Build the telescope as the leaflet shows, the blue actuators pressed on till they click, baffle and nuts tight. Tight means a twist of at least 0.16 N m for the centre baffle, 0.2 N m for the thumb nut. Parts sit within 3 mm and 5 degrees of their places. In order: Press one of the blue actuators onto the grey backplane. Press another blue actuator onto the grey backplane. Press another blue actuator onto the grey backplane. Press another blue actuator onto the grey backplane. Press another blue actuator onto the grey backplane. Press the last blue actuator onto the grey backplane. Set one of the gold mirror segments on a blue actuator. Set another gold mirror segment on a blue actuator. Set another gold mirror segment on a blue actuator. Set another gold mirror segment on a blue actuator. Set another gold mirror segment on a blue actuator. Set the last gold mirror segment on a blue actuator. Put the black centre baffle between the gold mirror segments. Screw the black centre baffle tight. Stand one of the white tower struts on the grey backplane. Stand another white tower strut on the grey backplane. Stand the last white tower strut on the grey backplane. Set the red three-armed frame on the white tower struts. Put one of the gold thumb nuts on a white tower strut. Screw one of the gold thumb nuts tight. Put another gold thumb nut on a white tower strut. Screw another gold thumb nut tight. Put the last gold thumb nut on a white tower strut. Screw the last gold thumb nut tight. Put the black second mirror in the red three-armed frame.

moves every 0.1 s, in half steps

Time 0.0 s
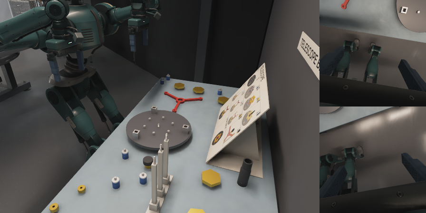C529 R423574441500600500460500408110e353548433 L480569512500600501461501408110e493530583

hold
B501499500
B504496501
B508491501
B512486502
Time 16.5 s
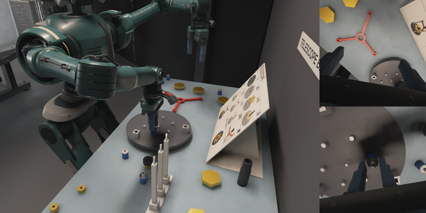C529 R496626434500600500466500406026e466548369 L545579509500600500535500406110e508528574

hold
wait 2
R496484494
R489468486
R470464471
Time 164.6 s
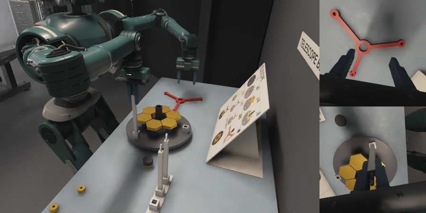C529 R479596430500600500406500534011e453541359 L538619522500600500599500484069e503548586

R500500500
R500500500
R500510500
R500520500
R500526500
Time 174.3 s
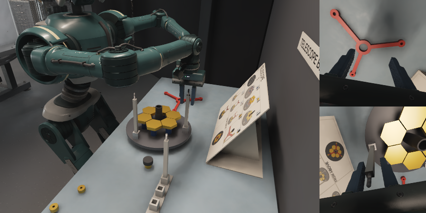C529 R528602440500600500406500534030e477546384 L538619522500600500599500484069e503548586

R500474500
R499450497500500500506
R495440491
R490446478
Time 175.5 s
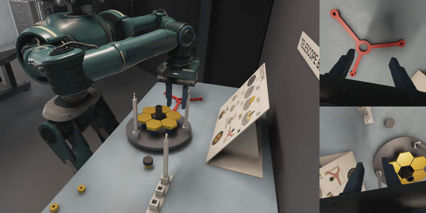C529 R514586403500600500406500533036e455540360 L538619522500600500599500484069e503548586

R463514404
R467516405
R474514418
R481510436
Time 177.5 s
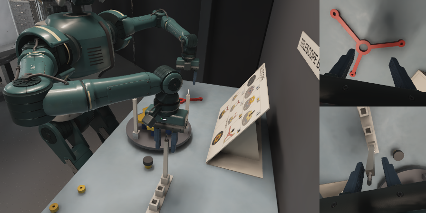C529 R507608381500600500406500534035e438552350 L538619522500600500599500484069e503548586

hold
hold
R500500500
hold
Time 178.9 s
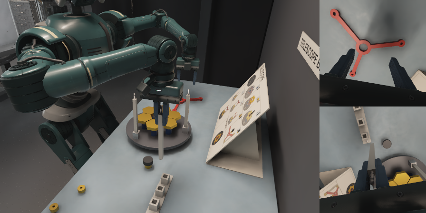C529 R503591393500600500406500533011e440544351 L538618522500600500599500484069e503548586

R467466599
R467472599
R468472602
R472474604
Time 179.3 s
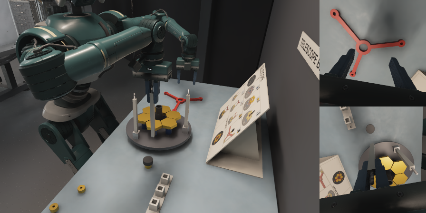C529 R496585411500600499406500533011e448539356 L538619522500600500599500484069e503548586

R474476605e556464546
R478476604501500498500
R481478604
R481480608
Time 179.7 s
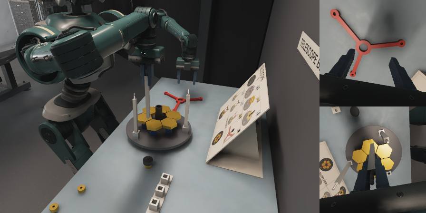C529 R490579436500600499406501533011e461532367 L538619522500600500599500484069e503548586

R486484608
R494490608
R502502606
R511518604e548490588
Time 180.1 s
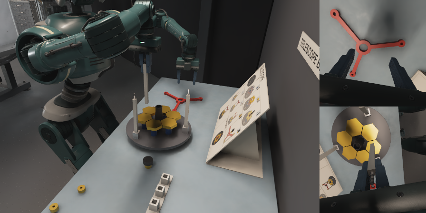C529 R488577458499600499406500533011e473527385 L538619522500600500599500484069e503548586

R522536596e541498587
R531552580e536516574
R534558560
R527548537
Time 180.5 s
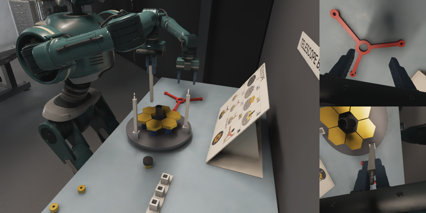C529 R493585474499600499406500534011e481530402 L538619522500600500599500484069e503548586

R518530519
R508514506
R504504502501500498500
hold
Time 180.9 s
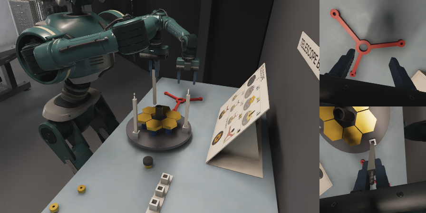C529 R496590478500600500406500534011e483532404 L538619522500600500599500484069e503548586

hold
R497502497
R494506495
hold
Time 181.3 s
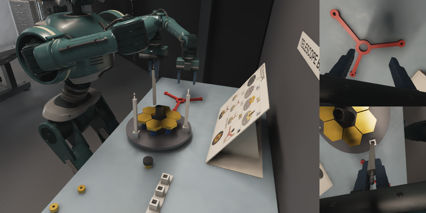C529 R495591478500600500406500534011e483532403 L538619522500600500599500484069e503548586

R497504497
R499510497
R500518500
R500522500
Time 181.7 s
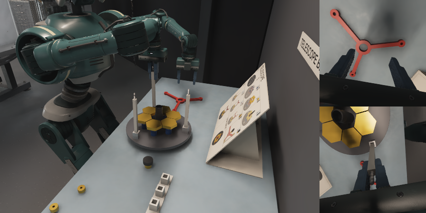C529 R495593478500600500406500534011e483533403 L538619522500600500599500484069e503548586

R500522500
R500514500
hold
hold
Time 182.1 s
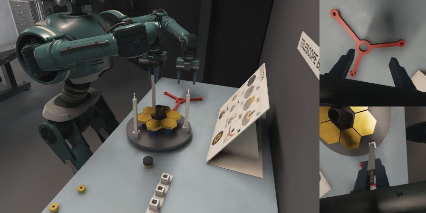C529 R495596478500600500406500534011e483534403 L538619522500600500599500484069e503548586

R500510500
R500520500
R500528500
R500526500500500500519
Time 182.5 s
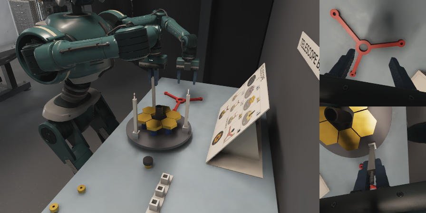C529 R495600478500600500406500534011e484536403 L538619522500600500599500484069e503548586

R500516500
hold
hold
hold
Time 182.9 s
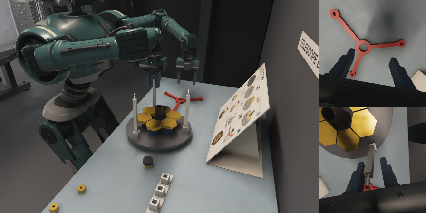C529 R495602478500600500406500534030e484537403 L538619522500600500599500484069e503548586

R500500500
hold
hold
hold
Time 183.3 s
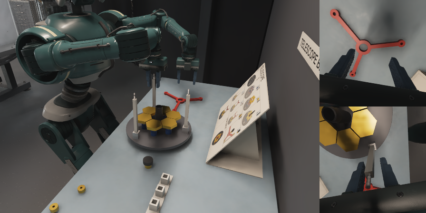C529 R495602478500600500406500534030e484537403 L538619522500600500599500484069e503548586

R500472500 L491514487500506500465
R499444497 L479528473500512500500
R495432487 L468544459500518500500
R487440470500502500500 L463550452500520500500
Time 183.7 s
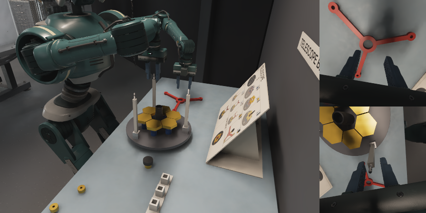C529 R494591476500600500406500534030e482533402 L534625515500600500597500474043e506549583

R477450441 L465548455501518498500
R468460417502504501500 L473536463501514498500
R464470402 L486520478500508500500
R461476398499504502500
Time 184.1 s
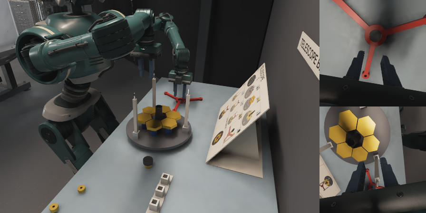C529 R488583458501600501407500536030e475529386 L529632509500600500594500466034e511551577

R461482398499504502500
R461486398499504502500
R462492397499504502500
R463496395499504502500
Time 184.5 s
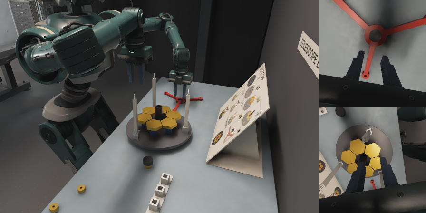C529 R480580437500600501408500539030e460531367 L529632509500600500594500466034e511551577

R463500395499504502500e402522422
R463506395e392524428
R461512394499504502500
R462516397
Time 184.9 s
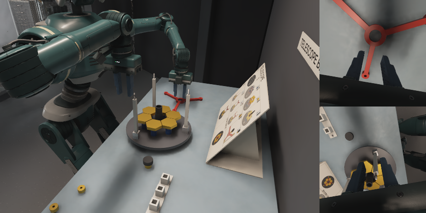C529 R473581417500600501409500541030e437537351 L529632509500600500594500466034e511551577

R463522399499504502500
R462530401497504501500
R457538403497504501500
R454542408499504502500
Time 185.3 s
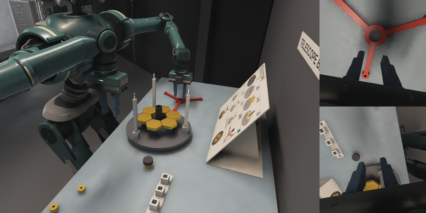C529 R464589394500600500410500544030e411546345 L529632509500600500594500466034e511551577

R449548415
R446552420500502500500
R440556429498504499500
R436560433
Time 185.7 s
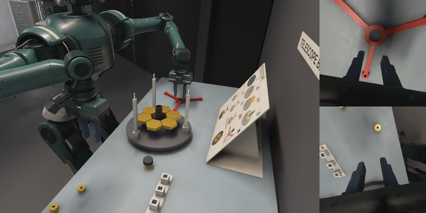C529 R454598379500600500411500545030e385552349 L529632509500600500594500466034e511551577

R431560440499504502500e395516546 Le502500501
R427562444e398512554
R423558451500504500500e405508562
R419554456e414504568
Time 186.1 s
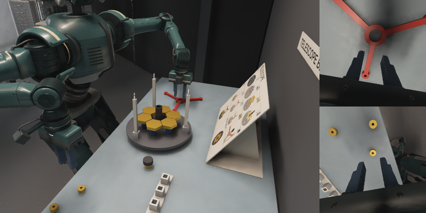C529 R437612366500600500412500548030e364555360 L529632509500600500594500466034e511551577

R426546464
R441534475500502500500
R466520487
R489506495499502502500
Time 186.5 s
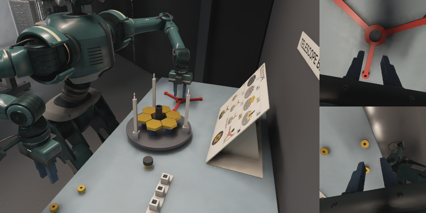C529 R427619362500600500413500549030e352554371 L529632509500600500594500466034e511551577

hold
hold
L496524498
L495546497
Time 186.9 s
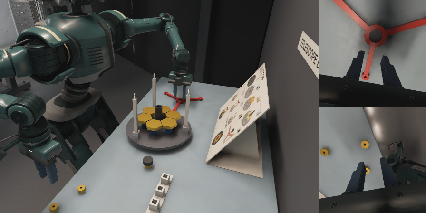C529 R427618362500600500413500549030e352554370 L529635509500600500594500466034e511552577

R500500500 L496556498
L500548500
L500530500
hold
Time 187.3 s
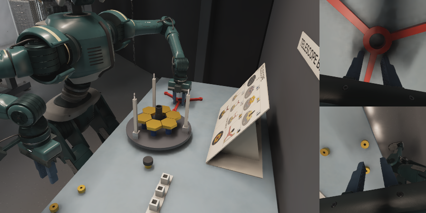C529 R427618362500600500413500549030e352554370 L528643509500600500594500466034e513556575

hold
L498498499500500500466
hold
L500500500
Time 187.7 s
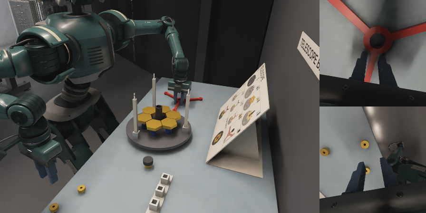C529 R427618362500600500413500549030e352554370 L528643509500600500594500466018e513556575

hold
hold
hold
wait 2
L499472497500502500500
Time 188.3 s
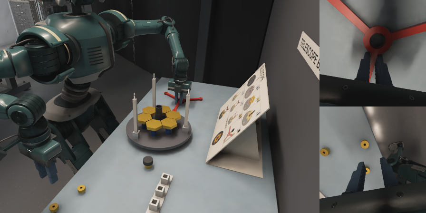C529 R427618362500600500413500549030e352554370 L528643509500600500594500466011e513556575

L493442490500506500500
L484418473500512500500e502466496
L473410453500516500500e514460480
L468410437500516500500e524460463
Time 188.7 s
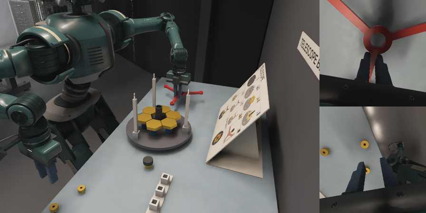C529 R427618362500600500413500549030e352554370 L525628503500600499591500459011e513550574

L466418429502516501500e530462444
L467424423500518500500
L469426420500518500500
L470426418500516500500
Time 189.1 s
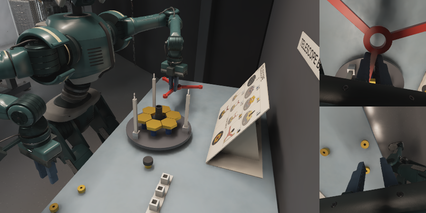C529 R427618362500600500413500549030e352555371 L518611488500600500586500448011e519542561

L471428419500516500500
L471428414500518500500
L471430414500516500500e512456413
L471432414500516500500e505456412
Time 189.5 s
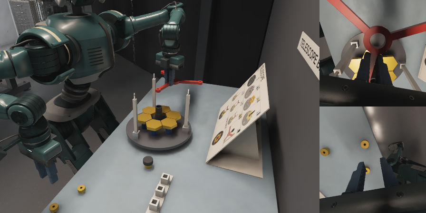C529 R427618362500600500413500549030e352555371 L513598472500600500580500440011e523534544

L470434413500516500500e499460411
L465440413500518500500e494468409
L459450413498516499500e489472409
L448468417498516499500e486480410
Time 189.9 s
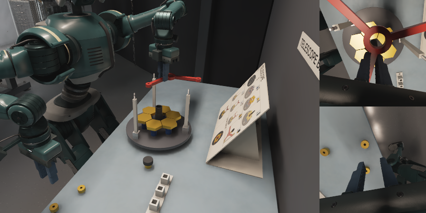C529 R427618362500600500413500549030e352554370 L505584452500600500571500430011e522526524

L443488428500514500500e483488417
L454502452500510500500
L471506473500506500500
L487504490
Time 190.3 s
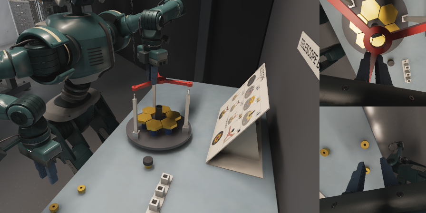C529 R427618361500600500413500549030e352555371 L495583440500600500565500424011e519525511

hold
hold
hold
L504502502
L504506502
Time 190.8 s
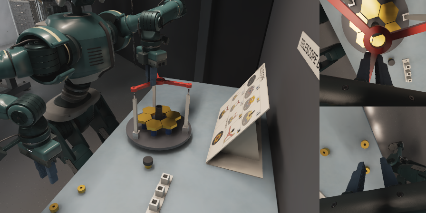C529 R427618362500600500413500549030e352554371 L495583440500600500565500424011e519525511

L504514502
L502520501
L500522500
L500520500
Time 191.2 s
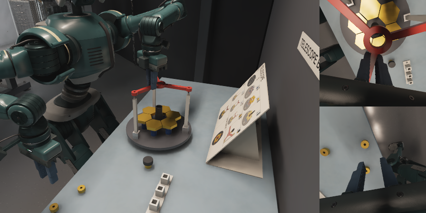C529 R427618362500600500413500549030e352555371 L495588440500600500565500424011e520527511

L500514500
hold
hold
hold
L500504500
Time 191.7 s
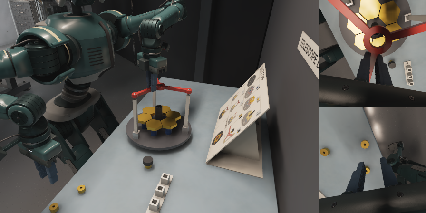C529 R427618362500600500413500549030e352554371 L495589440500600500565500424011e520528511

L500512500
L499516502
L499514502
L500508500
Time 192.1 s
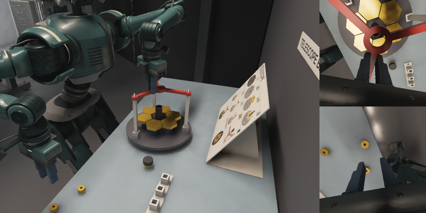C529 R427618362500600500413500549030e352554371 L495592440500600500565500424011e521529511

hold
hold
L500506500500500500517
hold
hold
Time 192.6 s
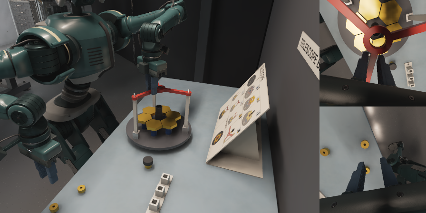C529 R427619362500600500413500549030e352555371 L495593440500600500565500424023e521530510

hold
hold
hold
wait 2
R501524489500490500514 L504478506
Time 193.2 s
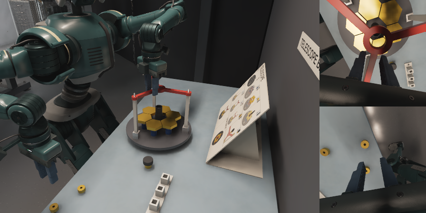C529 R427619361500600500413500549030e352554371 L495592440500600500565500424028e521530510

R500550480500480500500 L509456515
R498562475500476500500 L522448539
R499556478500478500500 L533458566
R500534487500486500500 L544476586
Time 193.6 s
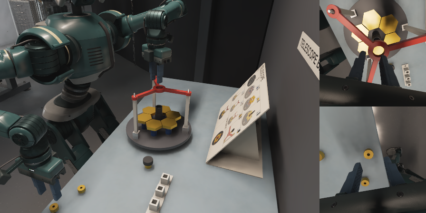C529 R427631357500600500406500535044e355553368 L501583450500600500565500424028e521526520

L548494597e506502606
Re498504499 L546514601
R500500500 L543528597
L540542595
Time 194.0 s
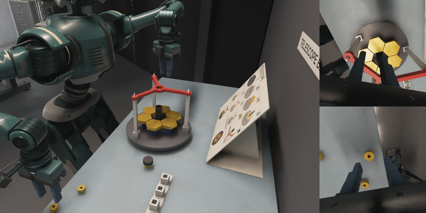C529 R427631356500600500406500534044e356553367 L510586471500600499565500424028e522530542

L537548592
L533556590e480534592
L532560588
L530562587
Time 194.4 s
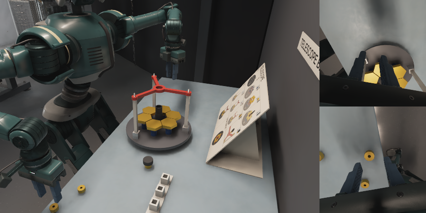C529 R427631356500600500406500534044e356553367 L516597488500600500565500424028e518537563

R500500500 L529562586500500500500
L530562589
L529560590
L530556593
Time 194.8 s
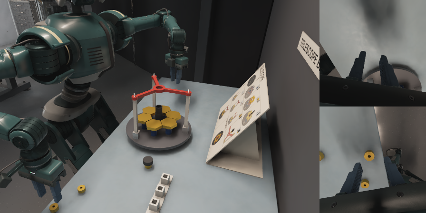C529 R427631356500600500406500534044e356553367 L523611508500600500565500424028e509546579

L531548591
L529538581
L523526566
L514514537
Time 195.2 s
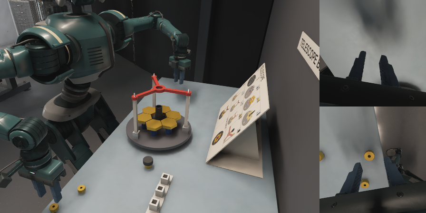C529 R427631356500600500406500534044e356553367 L529618524500600500565500424028e498551591

hold
L502500501
hold
R500502500 L500500500
R505520494e508508493 Le500498500
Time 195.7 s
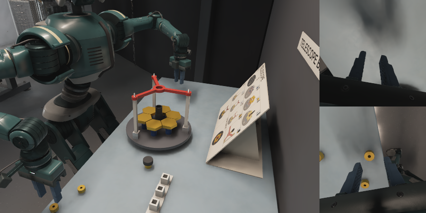C529 R427632356500600500406500534044e356553367 L529619525500600500565500424028e497551591

R508538488
R507546490500498500500
R502542496
R500526500
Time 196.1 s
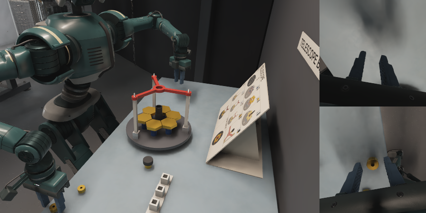C529 R428640355500600500406500533044e360554363 L529619525500600500565500424028e497551591

R500510500
hold
R500500500498500499460
R500500500498500499460
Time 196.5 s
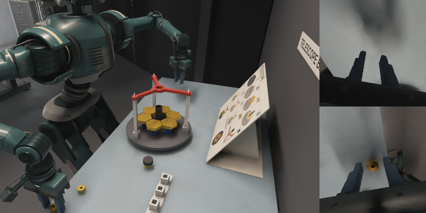C529 R428641355500600500406500533037e360554363 L529619525500600500565500424028e497551591

R500500500500500500460
R500500500500500500467
hold
hold
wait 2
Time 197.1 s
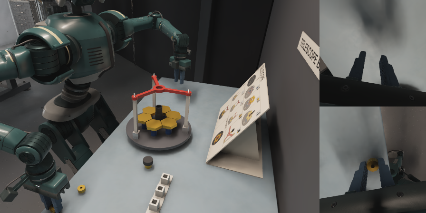C529 R428641355500600500406500533023e360554363 L529619525500600500565500424028e497551591

R507472503500488500500
R520444509500472500500
R542428524501452503500e509502489
R561424539501436503500e533506471
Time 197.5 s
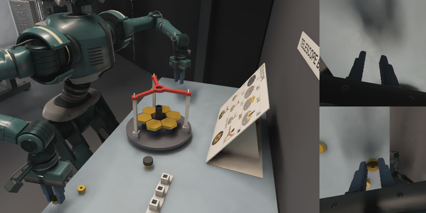C529 R432632357500600500401500515023e360553363 L529619525500600500565500424028e497551591

R570424550500430500500e552508464
R568428558500428500500e558504461
R566428563500426500500e570502458
R564432567500428500500
